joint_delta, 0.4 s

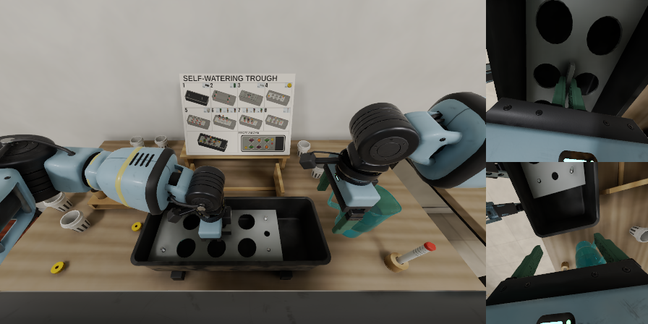R joints 112 52 -92 131 95 -89 -12, 350 -203 1042, 0 0 -100, 100 0 0, 99. L joints 99 27 -104 118 -103 78 4, 348 75 906, 0 0 -100, 100 0 0, 8. Torso joints 484. Base. Head 0 46. Camera 137 0 1408, 70 0 -72, 0 -100 0

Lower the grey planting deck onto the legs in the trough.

R500500500498500500499500 L492498494494489494499522 B500500500
